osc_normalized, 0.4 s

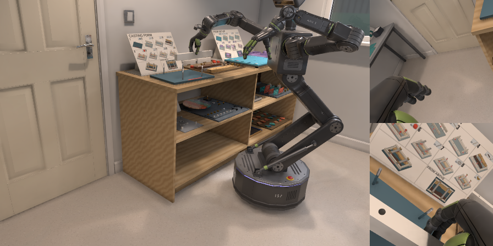R 583 -116 988, -1 -1 -100, 72 -70 0, 17, tips 15 34 123, 24 66 125, 7 67 125, -9 40 60, -20 38 54. L 283 433 1057, 0 0 -100, -100 0 0, 96, tips 15 12 123, 21 -106 124, 4 -106 125, -13 -107 122, -28 -104 102. Base. Camera 570 1826 1254, 3 -93 -37, -100 -5 3

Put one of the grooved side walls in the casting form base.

[0.024, 0.497, -0.010, 0.012, -0.009, -0.015, 0.94, 0.000, 0.000, 0.000, 0.000, 0.000, 0.000, 0.000, 0.000, 0.000, 0.000, 0.000, 0.000, 0.000, 0.000, 0.000, 0.000, 0.000, 0.000, 0.000, 0.000, 0.000, -1.00, 0.000, 0.000, 0.000, 0.000, 0.000, 0.000, 0.000, 0.000, 0.000, 0.000, 0.000, 0.000, 0.000, 0.000, 0.000, 0.000, 0.000, 0.000]
